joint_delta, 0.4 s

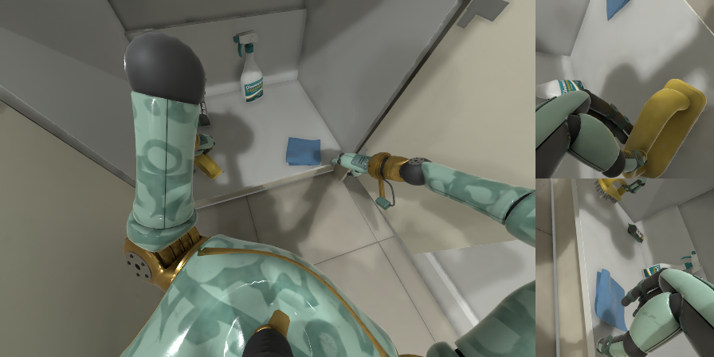R joints 121 21 34 91 17 -18 -109, 466 -34 112, 32 10 -94, 10 98 14, 30, tips 13 10 105, 13 69 106, 5 37 62. L joints 143 1 -47 132 -61 34 7, 314 382 112, -8 49 -87, -94 25 23, 19, tips 13 -20 104, 17 -52 105, 3 -51 105. Torso joints 23. Camera 111 31 577, 42 22 -88, 47 -89 0

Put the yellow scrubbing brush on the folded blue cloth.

R500500500500500500500501t500500500i500500500m500501500 L560458608455348466576485t501487497i500509497m500504498
